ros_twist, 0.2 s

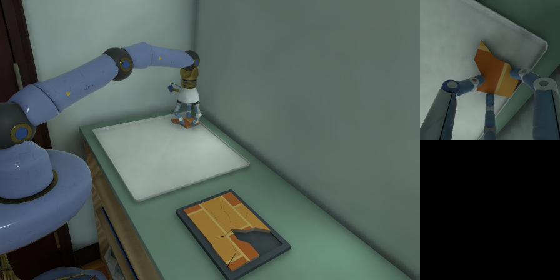R 671 224 27, 0 0 -100, 100 -10 0, 49, tips 0 -21 147, 42 24 147, -25 14 147. Base. Camera 83 -787 616, 50 71 -50, 84 -54 8

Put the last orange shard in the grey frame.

twist: {linear: {x: 0.000, y: 0.000, z: 0.010}, angular: {x: 0.00, y: 0.00, z: 0.00}}
gripper: {position: 0.034}
thumb: {thumb_x: 0.000, thumb_y: 0.005, thumb_z: 0.000}
index: {index_x: -0.010, index_y: -0.005, index_z: 0.000}
middle: {middle_x: 0.000, middle_y: 0.000, middle_z: 0.000}
cmd_vel: {linear: {x: 0.000, y: 0.000}, angular: {z: 0.00}}
